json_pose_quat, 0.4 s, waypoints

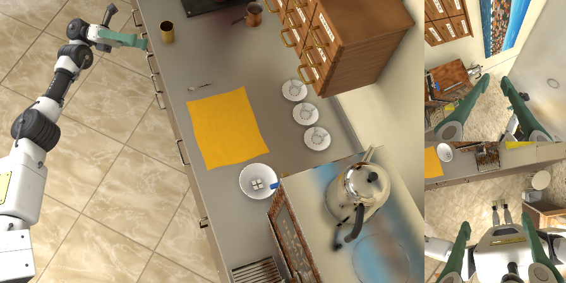R 354 34 710, 0 0 -100, 0 -100 0, 124. L 514 778 560, 61 -67 41, -60 -6 79, 28. Camera 473 -31 1591, 13 39 -91, 95 -31 0
{"right": {"position": [0.354, 0.034, 0.710], "rotation": [0.001, -1.000, 0.001, 0.000], "gripper": 0.124}, "left": {"position": [0.514, 0.778, 0.560], "rotation": [0.682, 0.539, 0.062, 0.491], "gripper": 0.028}}

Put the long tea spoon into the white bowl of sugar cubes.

{"right": {"position": [0.353, 0.034, 0.710]}, "left": {"position": [0.559, 0.815, 0.504], "rotation": [0.506, 0.653, 0.125, 0.550]}}
